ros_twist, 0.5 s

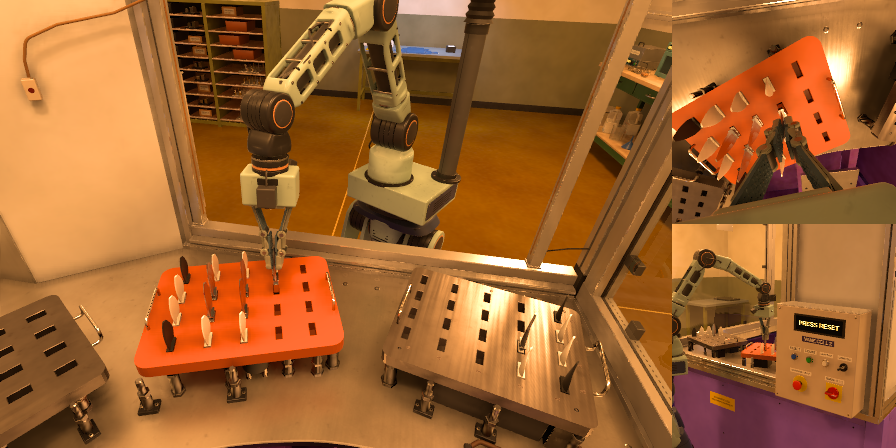R 563 69 177, 9 7 -99, -61 79 0, 5. Base. Camera 946 520 637, -66 -52 -54, -63 77 3

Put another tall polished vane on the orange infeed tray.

twist: {linear: {x: 0.000, y: 0.000, z: -0.026}, angular: {x: 0.00, y: 0.00, z: 0.00}}
gripper: {position: 0.000}
cmd_vel: {linear: {x: 0.000, y: 0.000}, angular: {z: 0.000}}
